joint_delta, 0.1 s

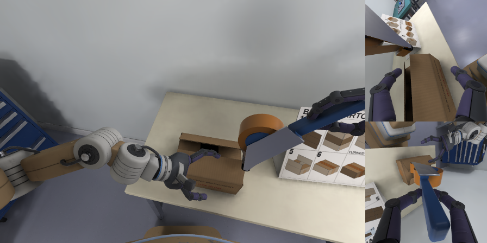R joints 10 106 12 132 -49 36 90, 310 -285 408, 25 60 -76, 30 70 65, 15, tips 0 -15 144, 0 17 147. L joints 46 22 -71 119 -46 -31 112, 275 -80 204, 11 -80 -59, -76 32 -57, 105, tips 0 61 146, 0 -61 146. Torso joints 579. Base. Head 0 50. Camera 94 -3 664, 64 0 -77, 0 -100 0

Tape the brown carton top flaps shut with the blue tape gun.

R526479486500484502493485t500520491i500466481 L500498499501500497501501t500501500i500500501 B505507555
